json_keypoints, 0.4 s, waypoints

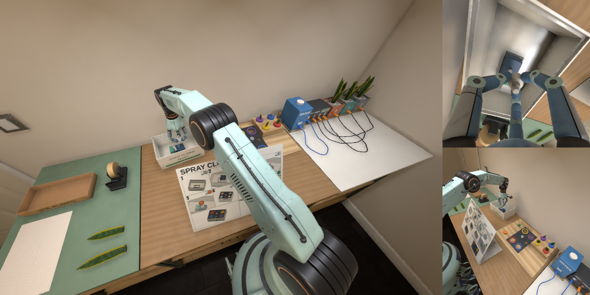R 645 229 119, -1 0 -100, -100 0 1, 19, tips 0 -17 145, 14 9 145, -16 9 146. Base. Head -18 50. Camera 41 187 709, 61 -20 -77, -31 -95 0
{"arm": {"points": [645.7, 229.1, 238.8, 664.1, 228.7, 118.7, 625.4, 228.6, 119.0], "thumb": [0.0, -17.4, 145.4], "index": [14.0, 8.8, 145.1], "middle": [-15.8, 8.8, 145.9]}, "base": [0.0, 0.0, 0.000], "head": [-0.316, 0.873]}

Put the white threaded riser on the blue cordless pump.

{"arm": {"points": [651.7, 244.6, 200.0, 663.2, 246.3, 80.0, 639.6, 243.6, 80.0], "thumb": [0.0, -3.4, 138.5], "index": [-5.0, -0.2, 134.1], "middle": [5.8, -4.2, 132.4]}, "base": [-0.2, -0.2, 0.000], "head": [-0.313, 0.872]}
